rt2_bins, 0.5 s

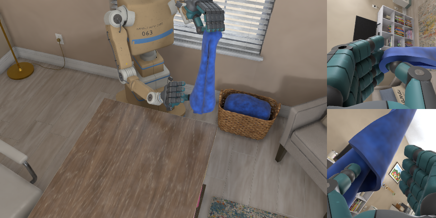R 764 -115 1019, 71 39 59, -4 -81 58, 87, tips 0 -58 180, 43 54 183, 14 54 183, -14 54 183, -43 54 183. L 787 -31 1399, 95 7 -30, -26 -36 -90, 0, tips 0 16 180, 43 -5 183, 14 -5 183, -14 -5 183, -43 -5 183. Camera 1728 -751 2145, -61 31 -73, 45 89 0

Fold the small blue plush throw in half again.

0 128 128 128 128 128 128 114 128 128 128 128 128 128 128 128 128 128 128 128 128 128 128 128 128 128 128 128 128 254 128 128 128 128 128 128 128 128 128 128 128 128 128 128 128
